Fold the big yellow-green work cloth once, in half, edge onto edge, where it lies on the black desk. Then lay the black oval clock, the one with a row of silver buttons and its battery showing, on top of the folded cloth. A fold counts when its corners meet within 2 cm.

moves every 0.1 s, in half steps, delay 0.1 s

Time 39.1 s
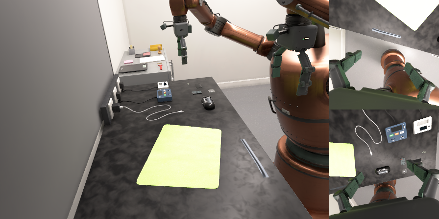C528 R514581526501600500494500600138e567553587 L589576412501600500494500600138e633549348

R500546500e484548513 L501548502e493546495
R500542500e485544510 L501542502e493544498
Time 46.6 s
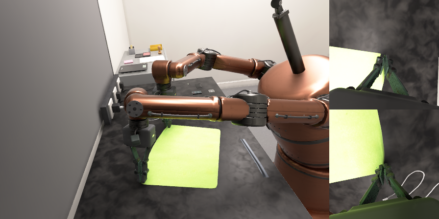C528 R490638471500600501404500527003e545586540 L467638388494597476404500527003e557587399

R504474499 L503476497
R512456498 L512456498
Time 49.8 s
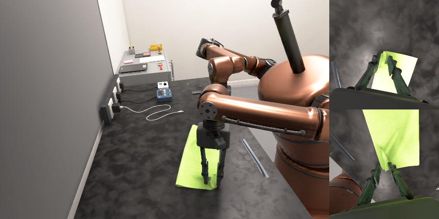C528 R545636454500600500403500525030e549574543 L525635379496599484403500525030e605578351

R503500500 L503500500502500499500
R513500497 L513500494512500496500
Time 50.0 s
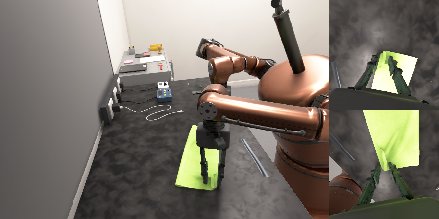C528 R545636454500600500403500525030e549574543 L525635379496599484403500525030e605578351

R528502493 L527502489523500494500
R542502489 L540504483528500493500
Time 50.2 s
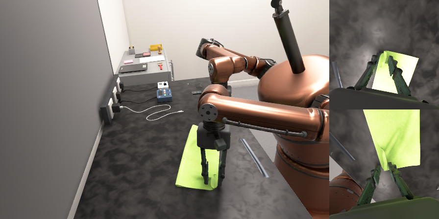C528 R546636454500600500403500525030e549574543 L526635379497599487403501525030e606579351

R550500485e509484485 L547504482523500494500
R545496489 L544498488
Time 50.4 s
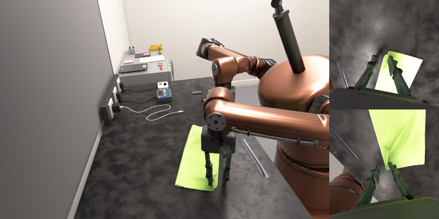C528 R550636453500600500403500525030e549574542 L530636377499600496403500525030e609581349

R537488491500500500535 L535488492506500498535
R522464495 L522462495
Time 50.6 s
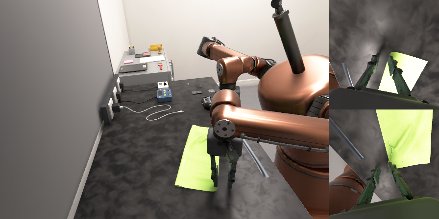C528 R554636452500600500403500525030e550572541 L534636376500600500403500525030e613583346

R507438499 L507438499
R488420504 L488422504e478474518
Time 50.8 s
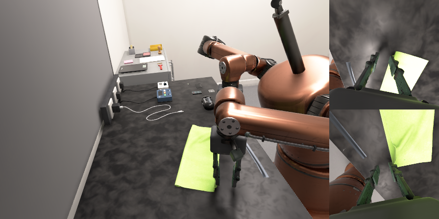C528 R556633451500600501403500525038e551571540 L535633376500600501403500525041e615583346

R475422510 L475422510e466468525
R475448507 L476446509
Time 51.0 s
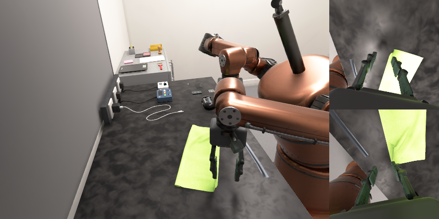C528 R554625451500600500403500525055e552568540 L534626376500600501403500525058e614581347

R485474504
L497492500
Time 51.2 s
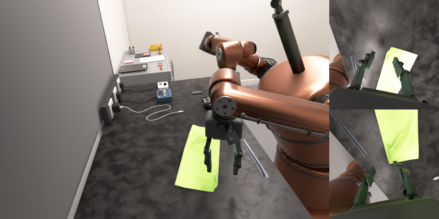C528 R552621452500600500403500525065e553566541 L532621377501600501403500525065e611579349

hold
hold
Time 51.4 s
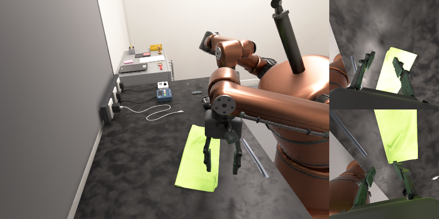C528 R552621452500600500403500525065e553566541 L532621377501600501403500525065e611578349

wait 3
L500500503
R501500502
hold
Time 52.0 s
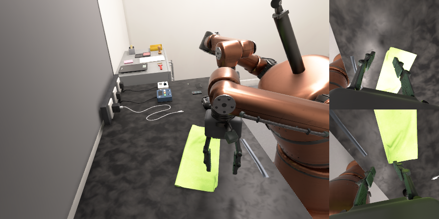C528 R552621452500600500403500525065e553566541 L532621377500600500403500525065e610578349

hold
hold
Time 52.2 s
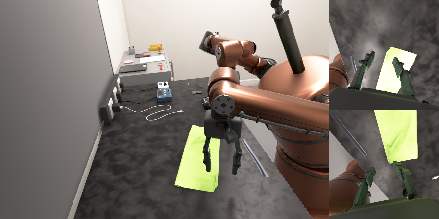C528 R552621452500600500403500525065e553566541 L531621377500600500403500525065e610578349

L493512498500500500461
L486524496
L479538494
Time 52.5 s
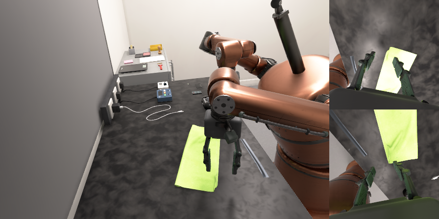C528 R552621452500600500403500525065e553566541 L531621377500600500403500525063e610578349

L478544495
L482548497
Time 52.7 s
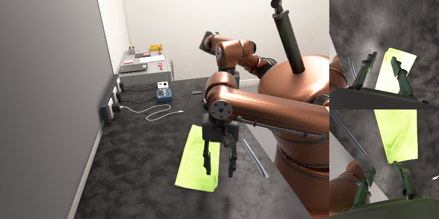C528 R552621452500600500403500525064e553566541 L529624376501600500403501525048e609579349

L487548497
L493542498
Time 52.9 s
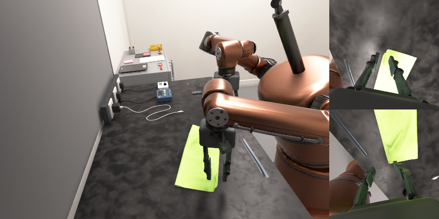C528 R552621452500600500403500525065e553566541 L527629376501600500403501525030e608580350

L497536500
L498526501
